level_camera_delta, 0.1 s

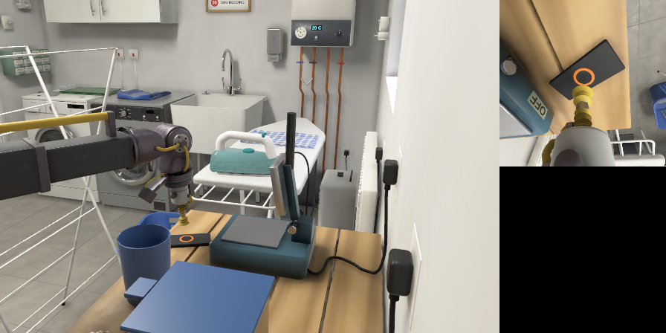R -146 417 846, 8 100 1, -94 8 32, 40. Camera 467, 0 32 95, 100 0 0

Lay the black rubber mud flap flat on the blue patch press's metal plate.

R502529502500500500460
